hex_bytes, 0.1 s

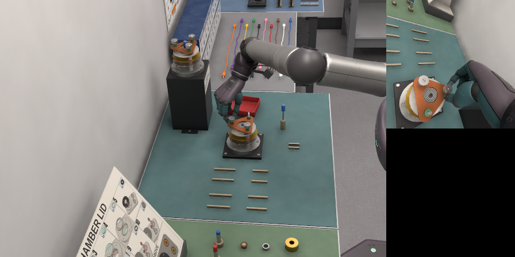R 38 1057 1461, 0 100 0, -78 0 -62, 7, tips 12 32 125, 15 62 125, 6 45 70, -10 41 63, -21 41 56. Base. Camera 1180, -5 60 80, 100 8 0

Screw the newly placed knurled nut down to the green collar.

800800800800800800FFF7DA7338337ED8BC832800800800800800800800800800800800800
